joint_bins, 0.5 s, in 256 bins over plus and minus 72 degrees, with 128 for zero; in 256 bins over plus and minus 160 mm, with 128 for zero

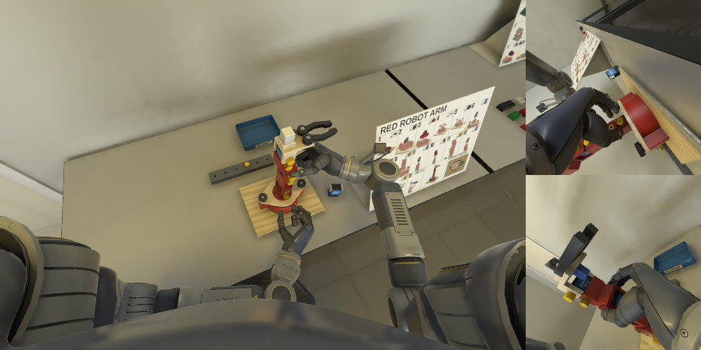R joints 78 18 -80 86 108 -76 0, 399 -54 961, -41 91 1, 91 41 0, 42, tips 15 15 124, 24 72 126, 6 72 125, -10 43 56, -22 42 51. L joints -75 -7 -10 88 -80 -67 8, 317 -64 818, 91 35 -23, -34 94 10, 27, tips 15 -26 125, 24 -68 125, 6 -67 125, -10 -41 66, -22 -39 59. Torso joints 596. Base. Head 2 61. Camera 97 1 1439, 48 2 -87, 3 -100 0

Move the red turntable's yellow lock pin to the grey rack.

128 128 128 128 128 128 128 73 128 128 128 128 128 128 128 128 128 128 128 128 128 128 128 133 130 135 121 119 140 132 70 128 128 128 128 128 128 128 128 128 128 128 128 128 128 128 128 128 128 128 128 128
